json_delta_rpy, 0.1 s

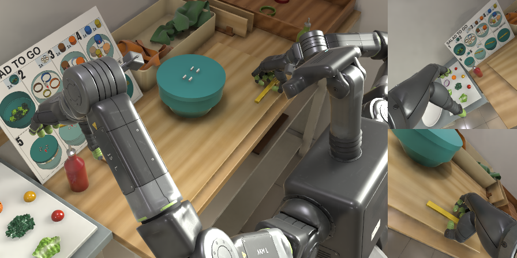R 418 -296 17, 0 0 -100, 100 5 0, 16, tips 17 25 106, 17 68 108, 6 44 74, -10 40 66, -22 39 60. L 470 398 334, 0 0 -100, -100 0 0, 96, tips 15 12 123, 21 -106 124, 4 -106 125, -13 -107 122, -28 -104 102. Base. Camera -46 742 962, 41 -57 -71, -80 -60 2

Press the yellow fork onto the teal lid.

{"right": {"position": {"x": -0.1, "y": -0.1, "z": -1.5}}}
